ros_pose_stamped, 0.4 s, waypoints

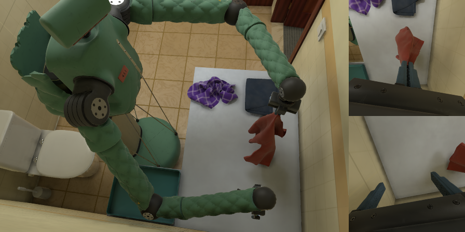R 762 -455 273, 0 0 -100, 0 100 0, 110. L 820 -87 463, 1 0 -100, 97 -26 1, 3. Base. Camera 560 -579 1547, -16 36 -92, 98 14 -11
right_pose: {position: {x: 0.7622, y: -0.4554, z: 0.2728}, orientation: {x: 0.000, y: -1.000, z: 0.000, w: 0.001}}
right_gripper: {position: 0.1100}
left_pose: {position: {x: 0.8196, y: -0.0874, z: 0.4632}, orientation: {x: 0.793, y: 0.609, z: 0.003, w: 0.002}}
left_gripper: {position: 0.0034}
base: {forward: 0.0000, left: 0.0000, turn_left: 0.000}

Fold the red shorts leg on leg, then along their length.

right_pose: {position: {x: 0.7620, y: -0.4552, z: 0.2724}, orientation: {x: 0.000, y: -1.000, z: 0.000, w: 0.001}}
left_pose: {position: {x: 0.7985, y: -0.0957, z: 0.5333}, orientation: {x: 0.795, y: 0.606, z: 0.003, w: 0.000}}
left_gripper: {position: 0.0000}
